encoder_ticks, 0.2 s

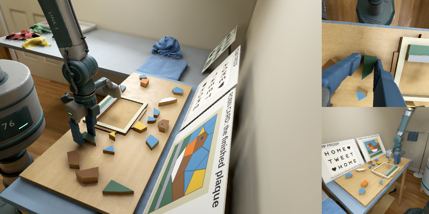R joints -20 36 128 0 16 17, 419 138 35, 0 0 -100, -3 100 0, 38. Torso joints 255. Camera 887 -199 554, -41 71 -58, 83 55 9
1826,2460,3507,2051,2225,2247,38,255

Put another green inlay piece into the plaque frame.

1822,2459,3511,2030,2217,2270,25,255
